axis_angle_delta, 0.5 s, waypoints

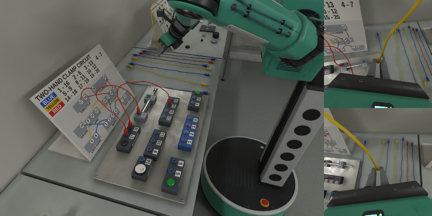R 554 -137 255, 56 16 -81, 27 -96 0, 12. L 550 109 254, 56 -19 -81, -33 -94 0, 12. Base. Camera 280 953 684, 23 -73 -65, -96 -30 -1

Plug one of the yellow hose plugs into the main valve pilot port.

right position: 0.0 -0.1 0.0; rotation: 0.97 -0.09 0.22 0.1; gripper: 0.0
left position: 0.0 -0.1 0.0; rotation: 1.00 0.03 -0.04 0.1; gripper: 0.0
base: -1.3 4.7 0.0
